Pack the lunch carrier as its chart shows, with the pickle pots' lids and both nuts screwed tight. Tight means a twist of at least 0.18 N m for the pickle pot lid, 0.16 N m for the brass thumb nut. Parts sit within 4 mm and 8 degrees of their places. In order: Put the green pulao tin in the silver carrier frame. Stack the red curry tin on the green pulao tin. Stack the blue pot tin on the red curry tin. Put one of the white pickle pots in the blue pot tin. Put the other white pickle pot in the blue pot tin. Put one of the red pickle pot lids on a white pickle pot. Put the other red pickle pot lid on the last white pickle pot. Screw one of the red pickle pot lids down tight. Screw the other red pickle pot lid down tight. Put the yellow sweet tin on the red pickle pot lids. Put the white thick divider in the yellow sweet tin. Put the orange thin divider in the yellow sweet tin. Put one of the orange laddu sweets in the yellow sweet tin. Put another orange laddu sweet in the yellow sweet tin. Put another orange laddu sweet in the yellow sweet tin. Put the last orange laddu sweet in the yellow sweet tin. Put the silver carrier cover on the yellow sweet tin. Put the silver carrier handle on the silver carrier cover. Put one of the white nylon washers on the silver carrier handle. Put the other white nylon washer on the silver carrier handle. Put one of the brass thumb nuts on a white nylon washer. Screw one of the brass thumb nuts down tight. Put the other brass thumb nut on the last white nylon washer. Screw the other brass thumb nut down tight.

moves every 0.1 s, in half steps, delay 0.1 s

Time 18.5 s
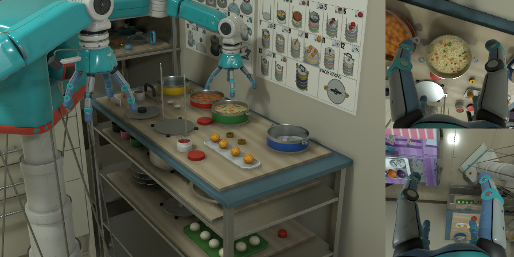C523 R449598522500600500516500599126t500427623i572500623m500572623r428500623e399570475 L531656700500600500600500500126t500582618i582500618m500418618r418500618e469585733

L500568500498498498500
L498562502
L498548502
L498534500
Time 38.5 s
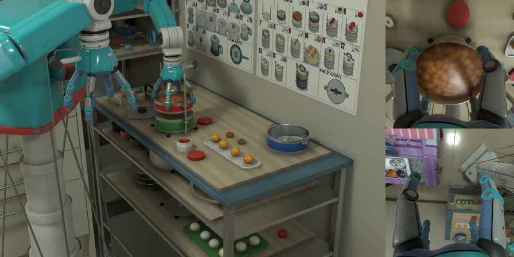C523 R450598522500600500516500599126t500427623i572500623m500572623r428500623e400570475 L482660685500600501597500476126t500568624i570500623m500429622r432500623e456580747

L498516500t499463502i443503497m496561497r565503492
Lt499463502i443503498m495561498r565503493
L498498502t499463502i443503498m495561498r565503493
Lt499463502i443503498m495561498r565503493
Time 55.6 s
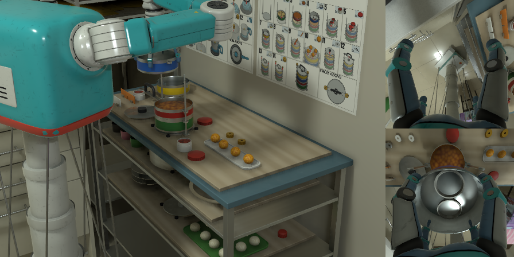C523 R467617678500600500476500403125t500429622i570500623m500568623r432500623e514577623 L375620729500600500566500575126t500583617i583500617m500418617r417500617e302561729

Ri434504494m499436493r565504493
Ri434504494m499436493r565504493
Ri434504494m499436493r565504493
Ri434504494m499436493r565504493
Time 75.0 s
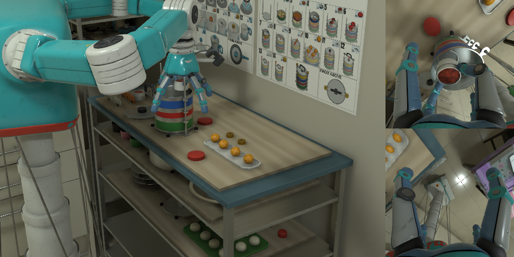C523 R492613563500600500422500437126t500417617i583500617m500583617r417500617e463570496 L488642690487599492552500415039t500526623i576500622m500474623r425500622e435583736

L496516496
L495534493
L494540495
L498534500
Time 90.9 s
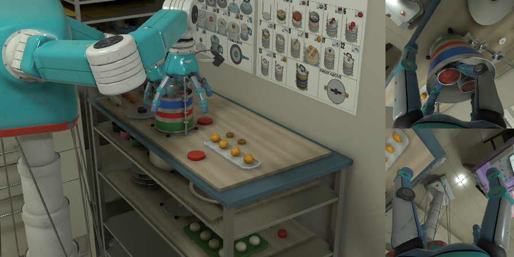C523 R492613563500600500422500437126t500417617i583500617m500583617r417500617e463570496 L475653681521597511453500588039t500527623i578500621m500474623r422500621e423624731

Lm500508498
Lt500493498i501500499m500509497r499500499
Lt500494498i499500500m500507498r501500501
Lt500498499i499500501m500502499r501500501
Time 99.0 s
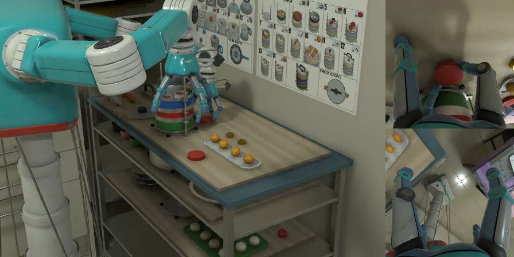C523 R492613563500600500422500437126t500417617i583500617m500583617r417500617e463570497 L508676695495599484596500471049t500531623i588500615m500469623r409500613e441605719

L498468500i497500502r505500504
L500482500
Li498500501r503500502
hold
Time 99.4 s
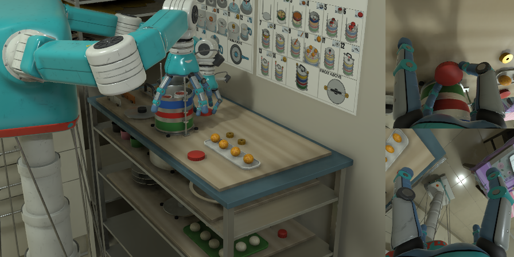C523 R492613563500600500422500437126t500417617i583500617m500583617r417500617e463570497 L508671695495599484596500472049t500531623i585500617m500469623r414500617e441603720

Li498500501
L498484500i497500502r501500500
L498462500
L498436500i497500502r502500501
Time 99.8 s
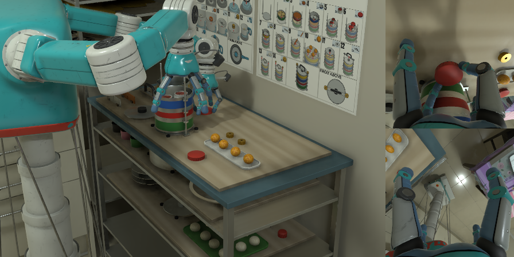C523 R492613563500600500422500437126t500417617i583500617m500583617r417500617e463570497 L508667695495599484596500471049t500531623i582500619m500469623r416500618e441601721

L498412500i499500500r504500502
L498396500r505500503
L498392500
L498392498i498500501r504500502
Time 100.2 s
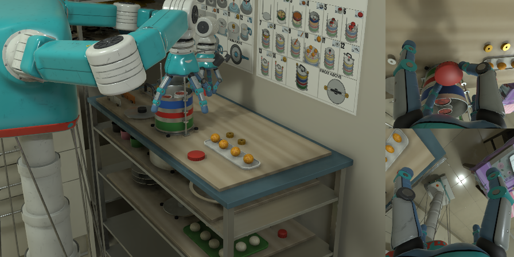C523 R492613563500600500422500437126t500417617i583500617m500583617r417500617e463570497 L508647695495599484596500471049t500531623i581500620m500469623r420500620e441591726

L498392500i496500502r502500501
L498402500498498500500
L496420498500494500500
L488446495502482502500
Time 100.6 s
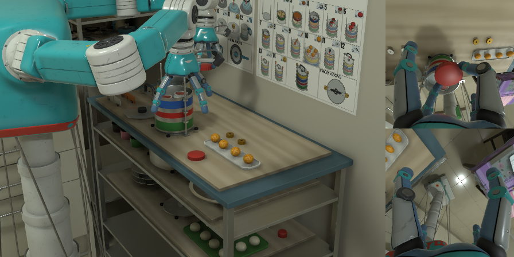C523 R492613563500600500422500437126t500417617i583500617m500583617r417500617e463570497 L508626695496599484596500474049t500531623i577500621m500469623r422500621e441580727

L477474490504462502500
L465490485508440503500i498500501r501500500
L455496482508424503500e477506534
L452496479508414501500
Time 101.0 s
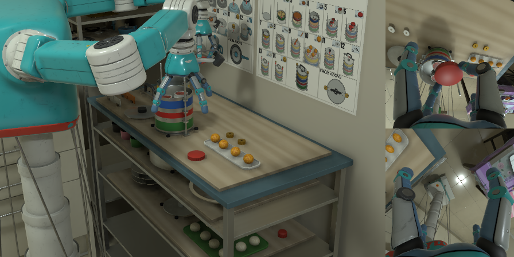C523 R492613563500600500422500437126t500417617i583500617m500583617r417500617e463570496 L501623692500599487599502515049t500531623i576500622m500469623r423500621e438579733

L448496479506410501500i499500500r501500500
L448498477504410500500
L450496477504410498500
L450496477502410496500
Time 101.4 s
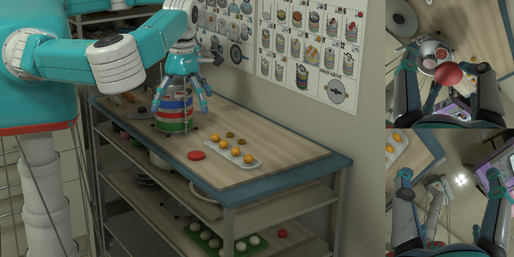C523 R492613563500600500422500437126t500417617i583500617m500583617r417500617e463570496 L490623687507600494567499574049t500531623i575500622m500469623r424500622e433579739

L450496479501410494500
L448496477499410494500
L450496479497412492500
L458500480495424491500
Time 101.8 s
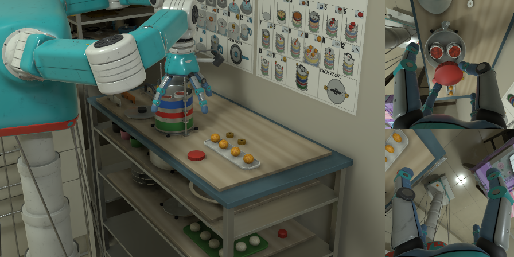C523 R492613563500600500422500437126t500417617i583500617m500583617r417500617e463570496 L479623683514599501506498600049t500531623i575500622m500469623r424500621e430578741

L467506485497440494500
L479524492498462496500
L490548495498484500500
L498558498
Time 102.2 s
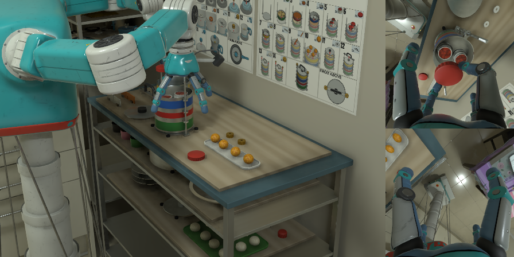C523 R492613563500600500422500437126t500417617i583500617m500583617r417500617e463570496 L475629681517599504476500597049t500531623i575500622m500469623r424500621e430582742

L498552500500500500500
L498532500
L498512500
hold
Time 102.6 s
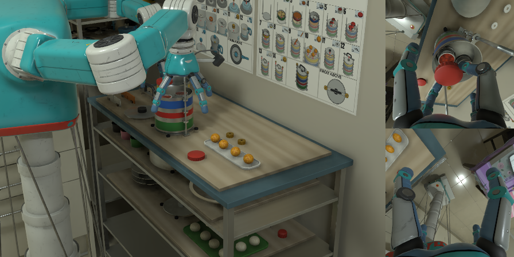C523 R492613563500600500422500437126t500417617i583500617m500583617r417500617e463570496 L475638681517599504476500597049t500531623i575500622m500469623r424500621e430586742

hold
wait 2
L498516500
L500534500
L500542500500500498500
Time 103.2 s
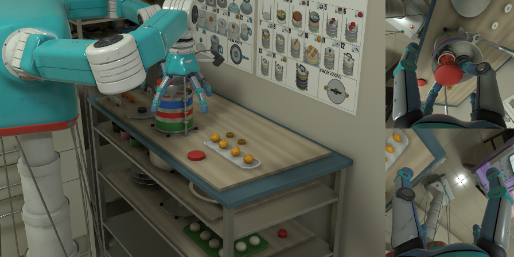C523 R492613563500600500422500437126t500417617i583500617m500583617r417500617e463570496 L475641681516599504476500597049t500531623i575500622m500469623r424500621e429589742

L500542500
L498532500
L498518500
L498508500
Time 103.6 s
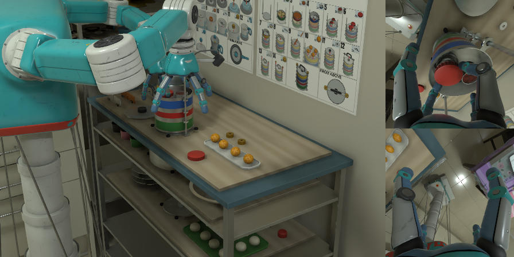C523 R492613563500600500422500437126t500417617i583500617m500583617r417500617e463570496 L475649681517598504476500597049t500531623i575500622m500469623r424500621e429593741

hold
hold
hold
L498494500t500496499m500506498
Lt500501500m500501500
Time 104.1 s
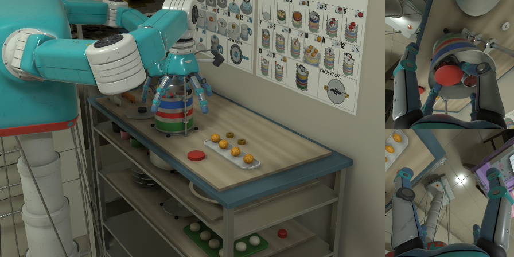C523 R492613563500600500422500437126t500417617i583500617m500583617r417500617e463570496 L475650681517598504476500597049t500531623i575500622m500469623r424500621e429594741

L500492500t500502500m500499500
Lt500503500m500497500
L498494500
L498490500502502500500i501500499r499500499e504488500
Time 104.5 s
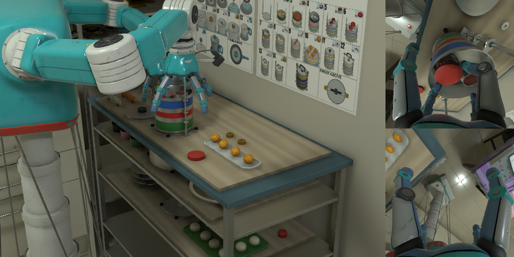C523 R492613563500600500422500437126t500417617i583500617m500583617r417500617e463570496 L475650681517598504476500597053t500534623i575500622m500467623r424500621e429593741

L498472500502506500500t500501500i510500495r490500495
L498452498502510500500t500501500i514500492m500499500r488500494
L498428498502514500500i513500493r485500491
L498410500502518502500t500501500i511500493r488500491
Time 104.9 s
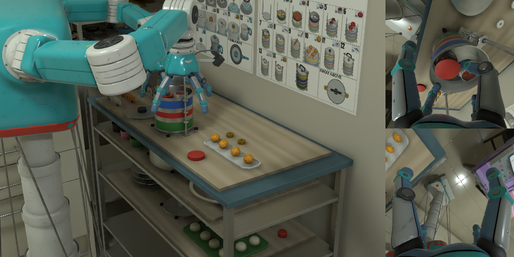C523 R492613563500600500422500437126t500417617i583500617m500583617r417500617e463570497 L475643681517598504482499598056t500535623i584500617m500465623r415500617e430587742

L498408500504518502500i509500494r491500493
L498420496504518500500i507500495r494500495
L503442488502520502500
L510462477502522504500
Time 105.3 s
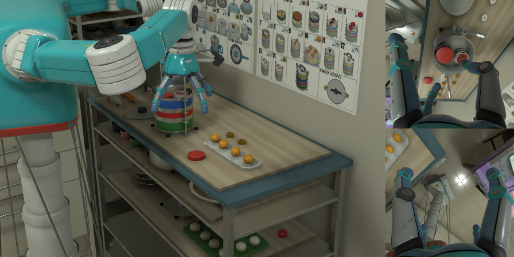C523 R492613563500600500422500437126t500417617i583500617m500583617r417500617e463570497 L475625680517598504496497600057t500536623i594500610m500465623r405500610e431578741

L520480456502534504500r499500499
L528490436499544506500i501500499
L535494421499554508500
L540494411499562508500
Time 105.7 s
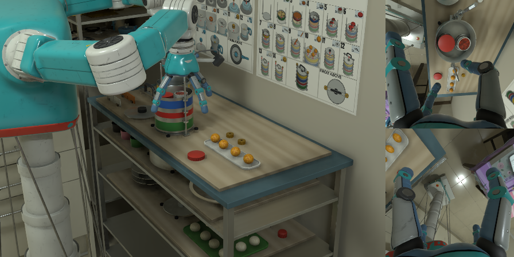C523 R492613563500600500422500437126t500417617i583500617m500583617r417500617e463570497 L480621669513599500524497597057t500536623i596500609m500465623r404500608e439577730

L543494408497566506500
L543494410496566504500
L541502409494564503500
L538514415494560501500
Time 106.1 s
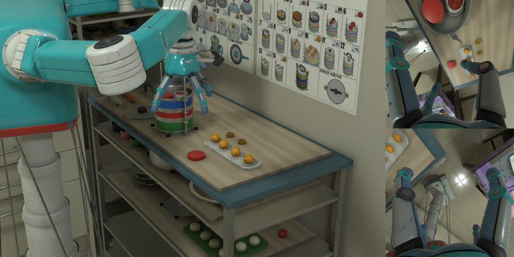C523 R492613563500600500422500437126t500417617i583500617m500583617r417500617e463570497 L490621649506600493568501573057t500536623i596500608m500465623r404500608e448577711

L531540431496550500500
L523564446498540498500
L518582461498530496500
L513590469500522496500
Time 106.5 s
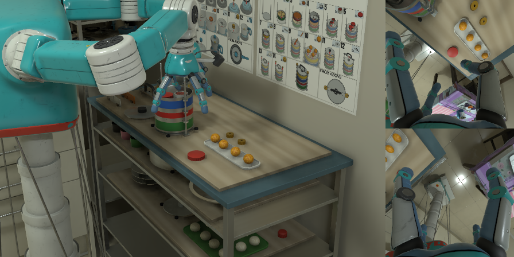C523 R492613563500600500422500437126t500417617i583500617m500583617r417500617e463570497 L496632634502599488589503545057t500536623i596500608m500465623r404500608e451584698

L511594473500518496500
L510594475500518496500
L510590475500518496500
L508584477500516498500
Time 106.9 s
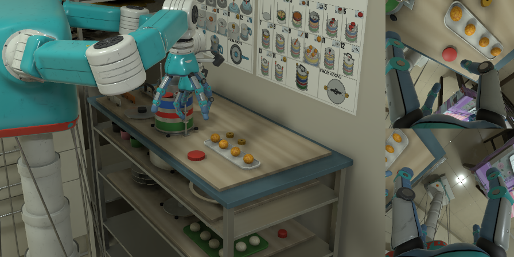C523 R492613563500600500422500437126t500417617i583500617m500583617r417500617e463570497 L499654629503599488595501531057t500536623i596500608m500465623r404500608e451595689

L506566482500512498500
L503544490500508498500
L500520496
hold
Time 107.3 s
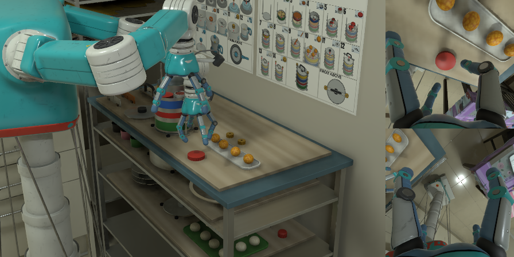C523 R492613563500600500422500437126t500417617i583500617m500583617r417500617e463570497 L500667625503599488597500523057t500536623i596500608m500465623r404500608e449601682

hold
hold
hold
L496510500
L496526502
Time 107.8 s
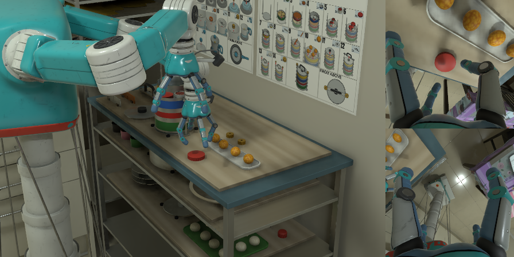C523 R492613563500600500422500437126t500417617i583500617m500583617r417500617e463570496 L501668625503599488597500524057t500536623i596500608m500465623r404500608e449601682

L494538503
L494540503
L496536502
L498526500
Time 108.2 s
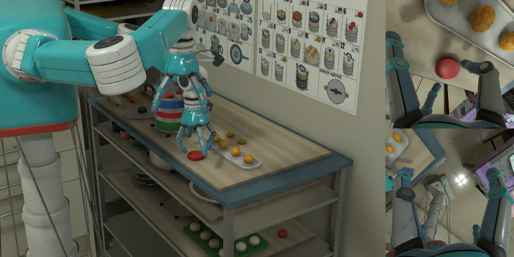C523 R492613563500600500422500437126t500417617i583500617m500583617r417500617e463570496 L500677626503599488597500524057t500536623i596500608m500465623r404500608e447606681

L498512500
hold
hold
Lm500499500
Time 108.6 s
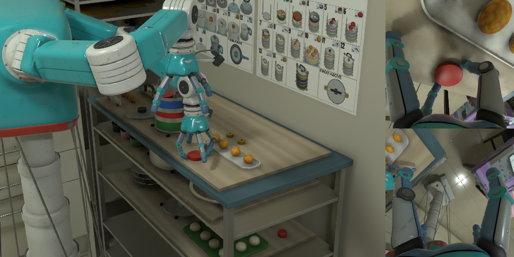C523 R492613563500600500422500437126t500417617i583500617m500583617r417500617e463570496 L500680626503599488597500524058t500536623i596500608m500465623r404500608e447607680

L498496500
Lt500495500m500504500
hold
hold
Lt500495500m500504500
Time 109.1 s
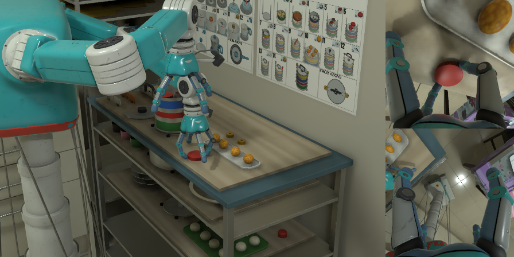C523 R492613563500600500422500437126t500417617i583500617m500583617r417500617e463570497 L499680626503599488597500524051t500532623i596500608m500467623r404500608e447607680

Lt500498499
Lt500495498i497500503m500509498r502500502
Lt500493497i495500504m500513496r504500503
Li495500504r505500504
L498488500t500492498i495500504r505500504
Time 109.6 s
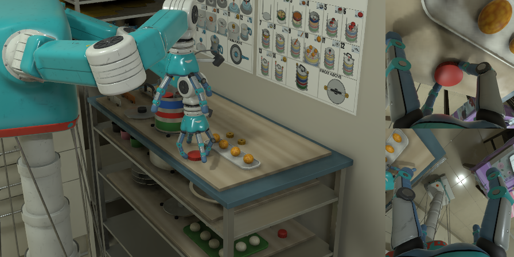C523 R492613563500600500422500437126t500417617i583500617m500583617r417500617e463570497 L499680626503599488597500524049t500531622i593500611m500469623r406500610e447607680

L498470500i495500504r505500504
L500458500i495500504r505500504
L498456498i494500504r506500504
L498468498i494500504r506500504
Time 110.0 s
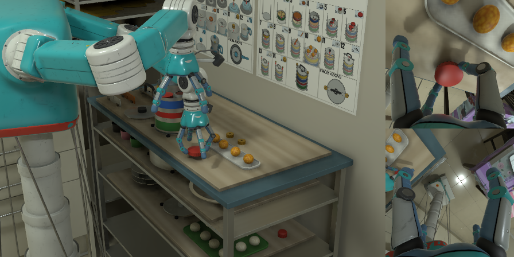C523 R492613563500600500422500437126t500417617i583500617m500583617r417500617e463570497 L500674626503599488597500524048t500531623i588500615m500469623r412500615e448603683

L498484500
Li495500503r506500503
Lr506500503
hold
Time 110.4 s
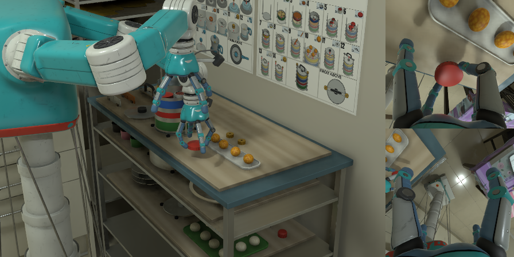C523 R492613563500600500422500437126t500417617i583500617m500583617r417500617e463570497 L499671626503599488597500524048t500531623i582500619m500469623r418500618e449603683

L498484500i498500501r504500502
L498462502502502500500
L499438510502506502500i498500501r503500502
L496416520502510504500
